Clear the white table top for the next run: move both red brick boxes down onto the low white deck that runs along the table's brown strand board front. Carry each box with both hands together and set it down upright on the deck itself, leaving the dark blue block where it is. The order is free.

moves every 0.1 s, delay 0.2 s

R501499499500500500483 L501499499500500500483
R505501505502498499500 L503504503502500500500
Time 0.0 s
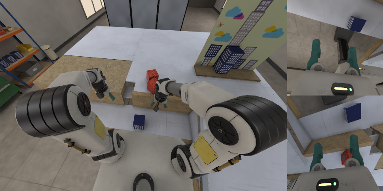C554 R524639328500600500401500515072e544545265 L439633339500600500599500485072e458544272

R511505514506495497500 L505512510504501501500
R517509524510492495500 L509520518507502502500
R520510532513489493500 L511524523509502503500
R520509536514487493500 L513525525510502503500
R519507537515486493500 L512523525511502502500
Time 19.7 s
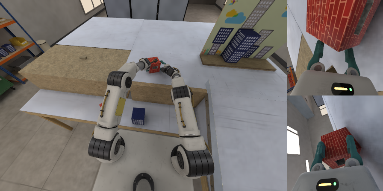C554 R538639437456518588505598482055e545599320 L508640432507568573518571432055e473580325

R493494497 L506494500
R493490497 L506490499501501499500
R493485496 L506485496
R493483494 L506483494
R493484493 L505484494
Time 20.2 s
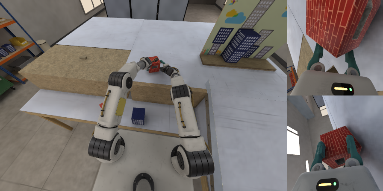C554 R537637436457518588505598482055e544596319 L508637432506568573517571432055e473579324

R492487493500498501500 L505487494
L505492496
hold
hold
R493499486 L506498486
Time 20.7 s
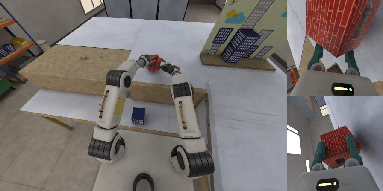C554 R537632435457518588505598482055e544591318 L507633430506568573517572432055e472576323

R492498472500497500500 L506498472501499498500
R491497458500496500500 L505497457501498499500
R491498451500495501500 L505498449501498499500
R491500447500495501500 L505499444500498499500
R491501445499495501500 L505500442500497498500
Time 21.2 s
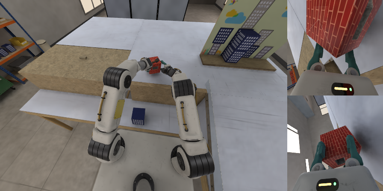C554 R537632421455518587506598483055e541579312 L507633416504567574518572433055e475564313

R491502444499495501500 L505501440500496499500e508476461
R491502443500494501500 L505502440500496499500
R491503443500494501500 L505503441500497499500
R491504444500493501500 L505503441500497499500
R492505444499493501500 L506504441500496499500
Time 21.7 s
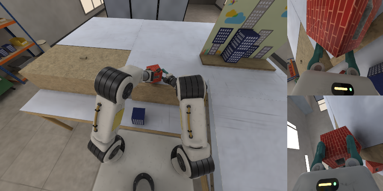C554 R536633394450518585507598483055e540565302 L507634388500567574522572435055e477552293

R493506444499493501500e500488486 L507506441500495499500
R494508445499493501500 L508508442500495499500
R494512447500492501500 L509511444500495499500
R498518452500491501500 L513518448500494499500
R502527459499489501500 L517526455500493499500
